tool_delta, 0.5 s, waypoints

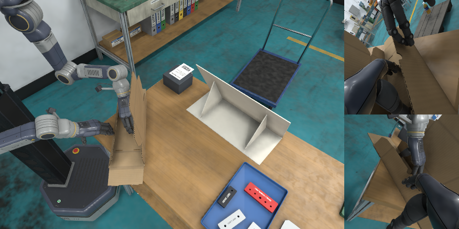R -327 807 510, 6 100 5, 81 -8 58, 96, tips 15 -12 123, 22 106 124, 4 107 125, -13 108 121, -28 104 102. L -200 843 612, 19 98 0, -12 2 99, 96, tips 16 12 122, 21 -100 126, 4 -106 125, -13 -107 122, -28 -104 102. Base. Camera 1708, 0 79 61, 100 0 0

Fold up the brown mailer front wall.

R494506504505500502500t500500500i500500500m500500500r499504499l499500500 L504502508499501501489t502496501i501509502m500500500r500500500l500500500 B500500500
